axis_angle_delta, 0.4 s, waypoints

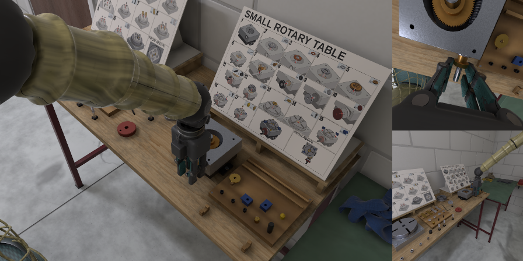R 604 -569 928, 0 0 -100, -8 -100 0, 28. Base. Camera 181 -946 1650, 53 45 -71, 65 -76 0

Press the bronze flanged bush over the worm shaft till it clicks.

position: 0.3 0.0 0.0; rotation: -0.43 -0.89 0.13 0.2; gripper: 1.8
base: 0.0 0.0 0.0
